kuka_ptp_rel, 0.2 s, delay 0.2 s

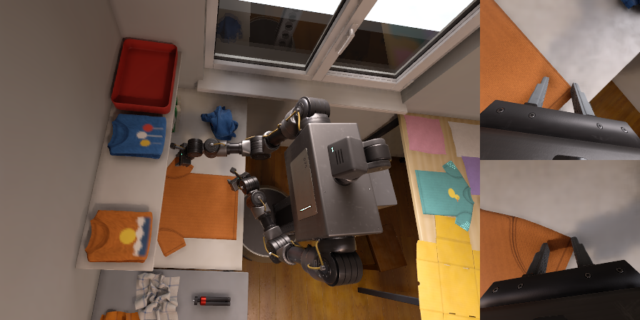R joints 12 1 4 77 0 -63 0, 580 -294 17, 44 -3 -90, -6 -100 0, 44. L joints 9 -5 -71 82 -2 -62 14, 289 -181 17, 24 -41 -88, -87 -49 -1, 44. Torso joints 855. Base. Camera 489 202 1434, -16 -32 -93, -99 8 14

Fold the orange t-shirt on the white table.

R: PTP_REL {A1 0.06, A2 -0.13, A3 0.12, A4 0.08, A5 -0.10, A6 -0.36, A7 0.03}
R: GRIP(30.7)
L: PTP_REL {A1 0.06, A2 -0.07, A3 0.20, A4 -0.11, A5 -0.19, A6 0.02, A7 -0.01}
L: GRIP(33.9)
